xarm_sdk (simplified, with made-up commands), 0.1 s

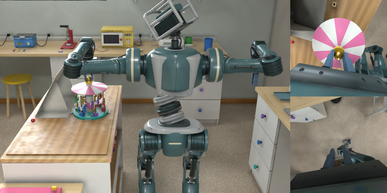R 123 -461 230, 0 0 -100, -100 -1 0, 24. L 197 475 228, -1 0 -100, 9 -100 -1, 27. Base. Camera -1696 159 887, 93 0 -38, 0 -100 0
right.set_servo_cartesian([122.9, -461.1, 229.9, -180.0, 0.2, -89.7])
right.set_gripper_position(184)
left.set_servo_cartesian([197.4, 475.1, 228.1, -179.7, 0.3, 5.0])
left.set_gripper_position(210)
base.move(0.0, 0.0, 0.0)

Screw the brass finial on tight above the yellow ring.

right.set_servo_cartesian([122.8, -460.9, 230.3, -180.0, 0.2, -89.7])
left.set_gripper_position(310)
